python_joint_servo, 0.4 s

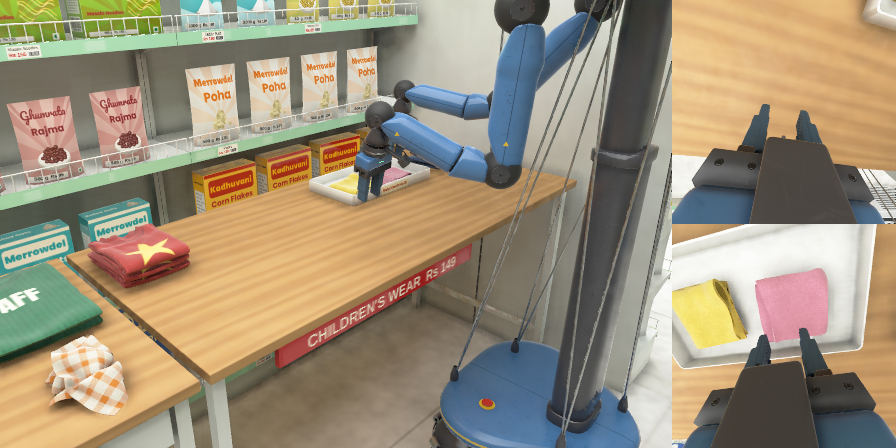R joints -15 31 67 0 -90 17, 634 -66 903, 14 4 -99, -3 -100 -5, 43. L joints 28 -5 122 10 -109 -26, 396 343 933, 21 -7 -98, -3 -100 7, 40. Torso joints 737. Base. Camera -518 1423 1454, 64 -66 -40, -72 -69 -1
right.servo_j([-0.260, 0.550, 1.177, 0.007, -1.577, 0.292])
right.gripper.move(0.043)
left.servo_j([0.492, -0.084, 2.134, 0.174, -1.895, -0.448])
left.gripper.move(0.040)
torso.move(0.737)
base.move(0.000, 0.000, 0.000)

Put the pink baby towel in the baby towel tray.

right.servo_j([-0.260, 0.547, 1.166, 0.039, -1.568, 0.296])
right.gripper.move(0.040)
